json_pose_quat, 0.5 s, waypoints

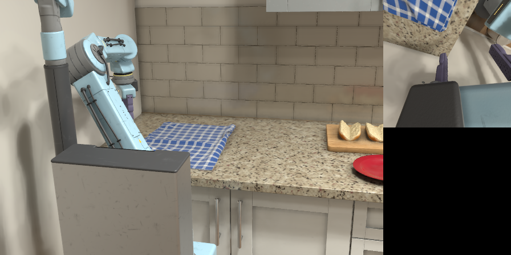R 421 247 1107, 0 0 -100, -82 -57 0, 72. Base. Camera -974 -385 1541, 91 27 -32, 27 -96 -3
{"arm": {"position": [0.421, 0.247, 1.107], "rotation": [0.001, -0.887, 0.461, -0.001], "gripper": 0.072}, "base": [0.000, 0.000, 0.000]}

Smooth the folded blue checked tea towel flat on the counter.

{"done": true}
